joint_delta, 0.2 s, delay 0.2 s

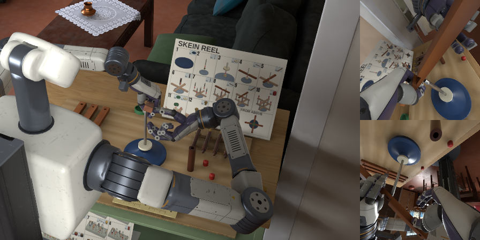R joints 43 55 -39 105 135 -85 131, 424 -126 967, -16 96 24, -42 15 -89, 34, tips 15 23 125, 24 71 126, 7 71 125, -10 40 66, -22 39 59. L joints 87 24 -88 97 79 -56 16, 533 -54 882, -3 1 -100, -50 87 2, 0, tips 16 -47 121, 23 -52 125, 6 -46 122, -10 -43 56, -22 -41 51. Torso joints 591. Base. Camera -631 -614 1928, 72 28 -64, 40 -92 6

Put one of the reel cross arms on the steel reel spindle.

R487509498521517539552500t500500500i500500500m500500500r500500500l501500500 L501498499499500497502500t501479489i497515494m499509494r499500500l500500500 B500500500
